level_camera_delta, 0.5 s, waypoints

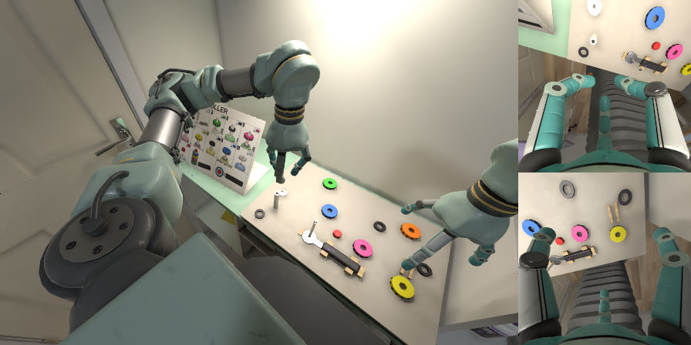R 365 407 180, 0 100 0, 6 0 -100, 142, tips 0 -82 147, 71 41 147, -71 41 147. L 64 361 347, 2 100 -7, 99 -1 15, 34, tips 0 25 147, 21 -12 146, -22 -12 146. Base. Camera 1440, 0 72 69, 100 0 0

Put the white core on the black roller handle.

R500500500501446500500i500500500 L493605543509537501501t500500500i500500500m500500500 B500500500
